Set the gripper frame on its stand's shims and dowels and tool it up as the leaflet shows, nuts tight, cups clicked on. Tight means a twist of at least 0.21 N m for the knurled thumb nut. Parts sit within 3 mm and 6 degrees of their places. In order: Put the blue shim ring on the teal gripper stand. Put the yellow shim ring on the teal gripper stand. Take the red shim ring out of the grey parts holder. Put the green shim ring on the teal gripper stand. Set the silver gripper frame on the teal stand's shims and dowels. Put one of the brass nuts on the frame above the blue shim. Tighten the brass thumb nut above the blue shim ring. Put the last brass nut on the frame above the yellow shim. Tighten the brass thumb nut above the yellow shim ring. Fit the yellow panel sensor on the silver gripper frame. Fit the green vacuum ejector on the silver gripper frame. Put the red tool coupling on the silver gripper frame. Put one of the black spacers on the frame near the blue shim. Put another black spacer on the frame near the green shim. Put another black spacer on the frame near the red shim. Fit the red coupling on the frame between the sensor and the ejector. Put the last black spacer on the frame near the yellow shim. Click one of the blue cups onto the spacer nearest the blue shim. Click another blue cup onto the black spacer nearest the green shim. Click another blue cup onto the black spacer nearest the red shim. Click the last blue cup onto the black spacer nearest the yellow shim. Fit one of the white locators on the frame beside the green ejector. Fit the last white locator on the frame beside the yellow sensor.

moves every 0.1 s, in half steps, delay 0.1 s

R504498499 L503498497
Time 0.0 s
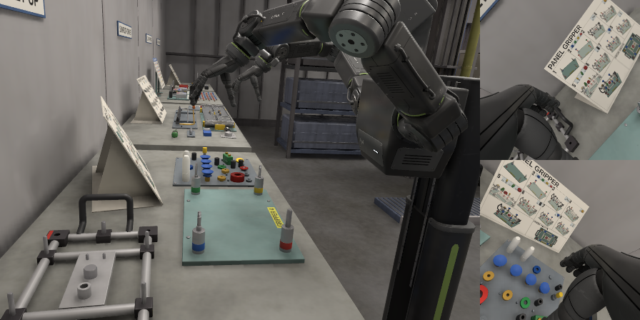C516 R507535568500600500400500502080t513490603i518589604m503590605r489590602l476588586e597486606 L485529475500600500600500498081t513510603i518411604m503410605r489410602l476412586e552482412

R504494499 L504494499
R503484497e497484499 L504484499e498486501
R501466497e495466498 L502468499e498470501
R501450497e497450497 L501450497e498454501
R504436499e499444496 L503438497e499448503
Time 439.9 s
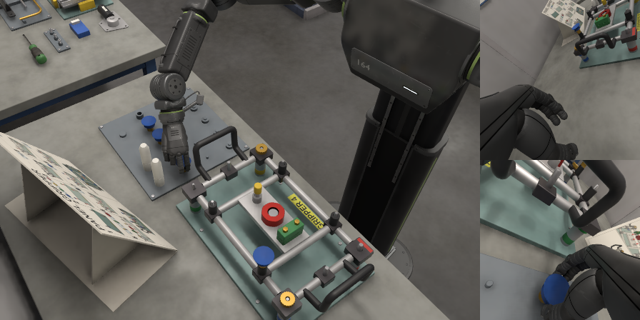C549 R466727444500600500519500402031t513515605i520559606m505559606r492534555l482533550e488648524 L614677296500600500600500491032t512483604i520439606m505438605r492466555l482467550e676628354

R500478500t500505499i499497499m500496498
R498458498r500500498l500500498
R497442491t501507499
R494424473m500498500r500500497
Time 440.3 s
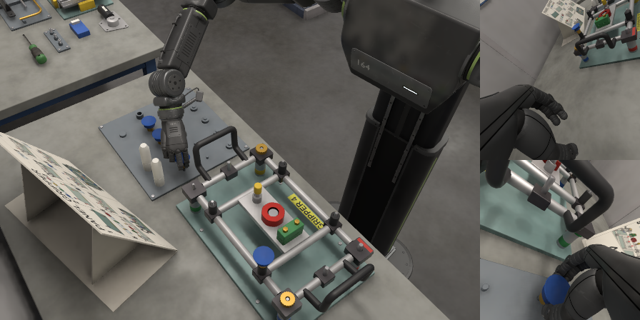C549 R465723444500600500519500402029t512516604i520557605m505558605r492534554l482533549e488646525 L614677296500600500600500491032t512483604i520439606m505438605r492466555l482467550e676628354

R491412454l500501498
R488408431
R491410416
R499416401e470504433
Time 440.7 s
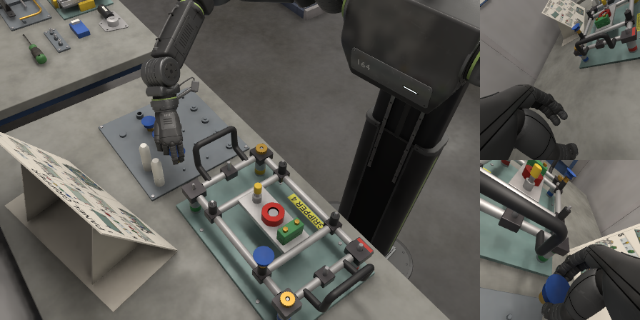C549 R464708435500600500519500402028t513517604i520558605m505558606r492534552l482534547e487644523 L614677296500600500600500491032t512483604i520439606m505438605r492466555l482467550e676628354

R508422394t500504500i500497499m500497499r500501499e470504422
R523430390e472504419
R537438392e475504413
R558448398
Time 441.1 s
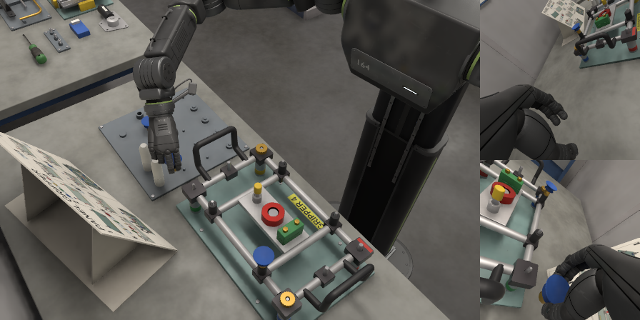C549 R466694414500600500519500402027t513517605i520557605m506557605r492535551l482534547e481644507 L614677296500600500600500491032t512483604i520439606m505438605r492466555l482467550e676628354

R573458406
R585474424
R586490444
R574504465
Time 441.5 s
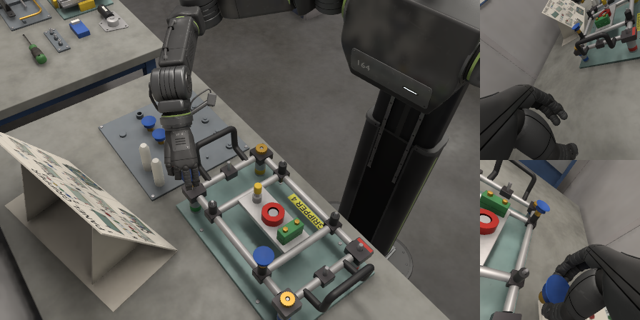C549 R478689400500600500519500402027t513517605i520557605m506557605r492535551l482534547e479645498 L615677296500600500600500491032t512483604i520439606m505438605r492466555l482467550e677628354

R558514481
R533518493t500505499
R516518499l500500499
hold
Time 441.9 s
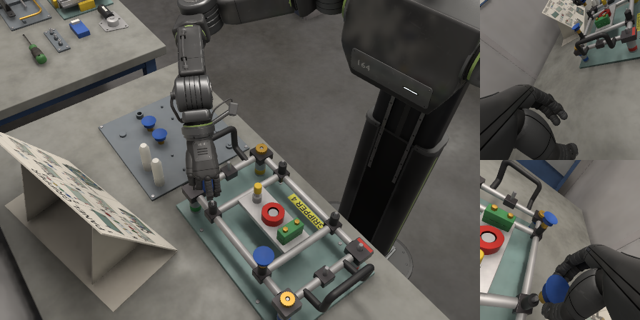C549 R487692396500600500519500402027t513518604i520557605m506557605r492535551l482534546e479648493 L615677296500600500600500491032t512483604i520439606m505438605r492466555l482467550e677628354

R502506502
hold
hold
hold
R501504504498500502500
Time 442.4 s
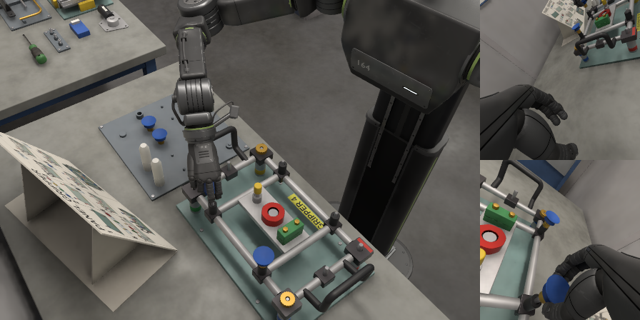C549 R487693396500600500519500402026t513518604i520557605m506557605r492535551l482534546e479648493 L615677296500600500600500491032t512483604i520439606m505438605r492466555l482467550e676628354

R501510504495500503500
R501512504495500505500
R501512504495498505500
R501508504495484503500
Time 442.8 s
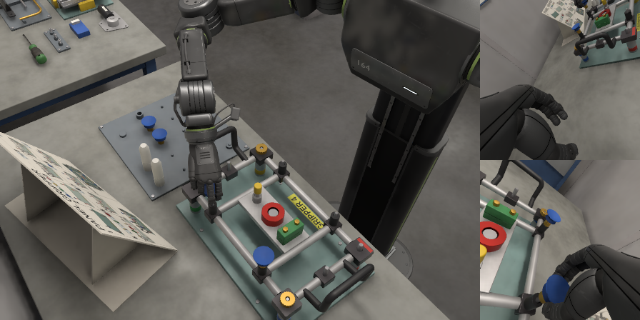C549 R487694396498600498519498402026t513518604i520557605m506557605r492535551l482534546e479649494 L615677296500600500600500491032t512483604i520439606m505438605r492466555l482467550e676628354

R501508504496470501500
R501506504498458502500
R500506502500454500500e497496479
R499504504500454500500
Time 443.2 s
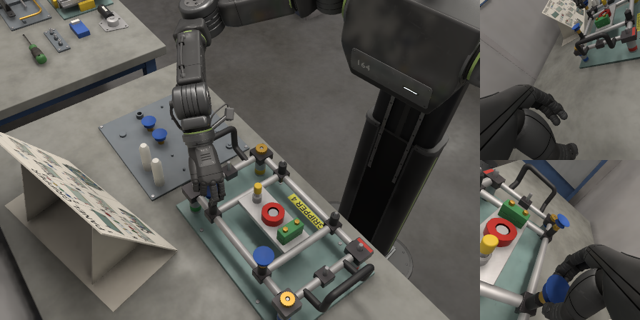C549 R488696396497600495536497407026t513518604i520557605m506557605r492535551l482534546e480650494 L615677296500600500600500491032t512483604i520439606m505438605r492466555l482467550e676628354

R499504504500458500500
R501502504500470500500
Rm500496499r499500499
hold
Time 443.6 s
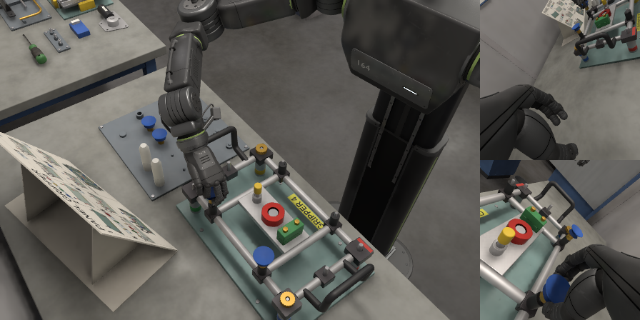C549 R488697396498600495557497418026t513518604i520557605m506556605r492535551l482534546e479649490 L615677296500600500600500491032t512483604i520439606m505438605r492466555l482467550e677628354

R500500502
hold
R500500502500498500500
R499504504500484500500
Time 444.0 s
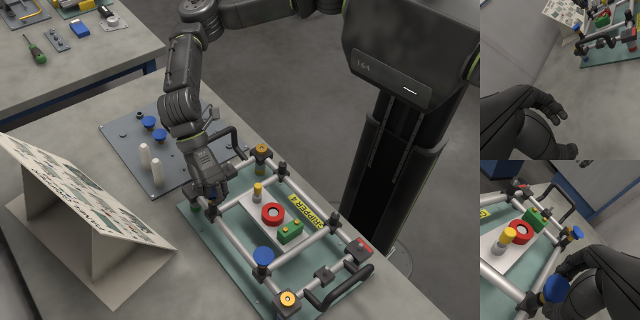C549 R488697396498600495557497418025t513518604i520556605m506556605r491535550l482534546e479650490 L615677296500600500600500491032t512483604i520439606m505438605r492466555l482467550e677628354

R499506504500472500500m500498499
R499504504500474500500t500501500i500499500m500499500
Rt500499500i500501500m500501500
R499496504t500498500i500502500m500502500
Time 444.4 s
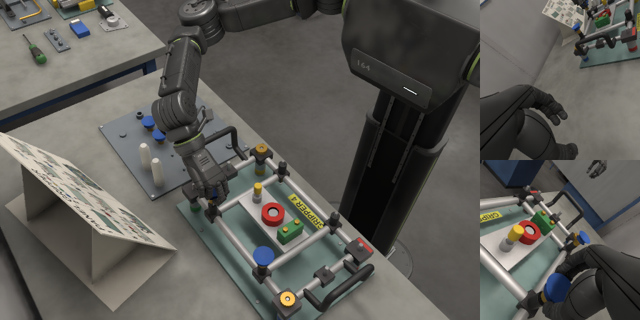C549 R488698396499600495567497426024t513519604i520556605m506555605r491535550l482534546e480650488 L615677296500600500600500491032t512483604i520439606m505438605r492466555l482467550e676628354

Rt500497500i500503500m500503500
R502494502t500497500i500503500m500504500
R502492502t500494500i500507500m500508500r500500501l500500501
R500484502502502498500t500491500i500511500m500512500r500500502l500499502
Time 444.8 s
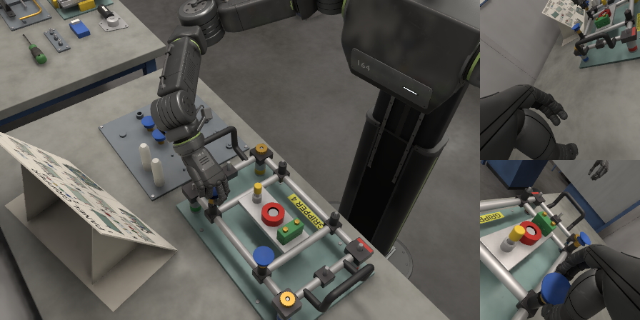C549 R488697397499600495568497427031t512515604i520559605m506559605r491535550l482534546e480650487 L615677296500600500600500491032t512483604i520439606m505438605r492466555l482467550e677628354

R497476504504502499500l501499503
R490470511506504499500t500496500r500500502
R483470520506504499500r500500502l501500502
R473478528t500501500
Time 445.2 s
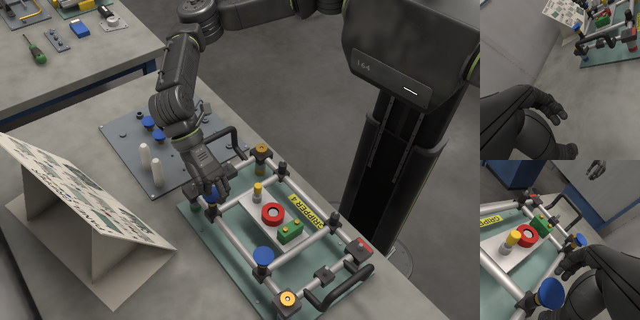C549 R486692398499600498567499425049t512508604i520569605m506570605r491535553l482533549e479648487 L615677296500600500600500491032t512483604i520439606m505438605r492466555l482467550e677628354

R468492534r500500502l500500501
R476508527502500498500l500500501
R487518516
R495522507r500499501
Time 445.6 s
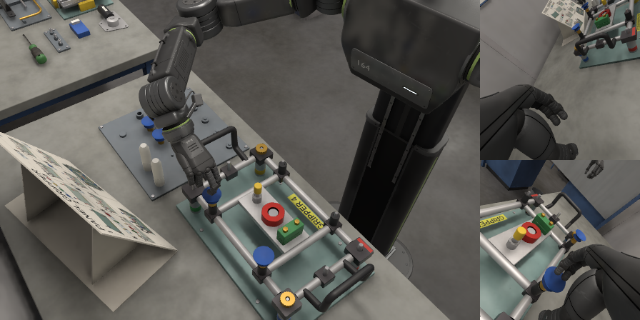C549 R482692402500600500566500425049t512509604i520570605m506570605r491535555l482533550e479647490 L615677296500600500600500491032t512483604i520439606m505438605r492466555l482467550e677628354

R499522504
R502520502
R501524504
Ri500502501
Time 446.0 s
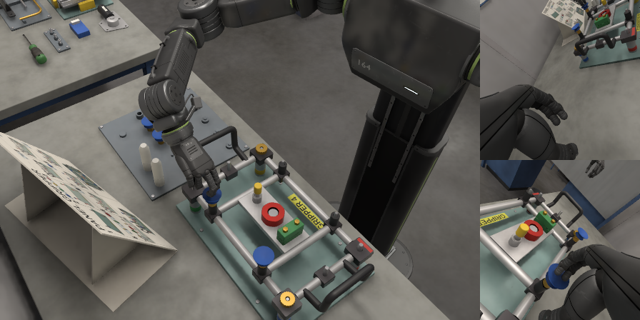C549 R482694402501600499566499425048t512509604i520569605m506569604r491534556l482533550e479648490 L615677296500600500600500491032t512483604i520439606m505438605r492466555l482467550e676628354

R497522504m500501502
Rm500502502
hold
Ri500503501
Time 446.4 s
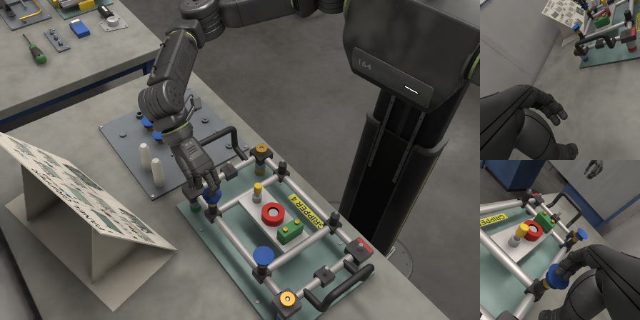C549 R482694402502600498566497425048t512509604i520569605m505569604r491534556l482533550e479649490 L615677296500600500600500491032t512483604i520439606m505438605r492466555l482467550e676628354

R499518504m499502502
R499504504
R500488502i500504501m499503502
R507482495i500504501
R514478486i500501500m500502501e496486485
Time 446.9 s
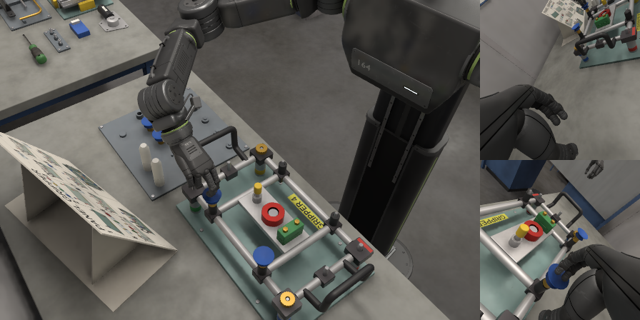C549 R482694402501600499566499425050t512509604i520572606m505571606r491534556l482533550e479649490 L614677296500600500600500491032t512483604i520439606m505438605r492466555l482467550e676628354

R523484481i500498499m501499499e497488481
R528490478
R523500481
R517506484
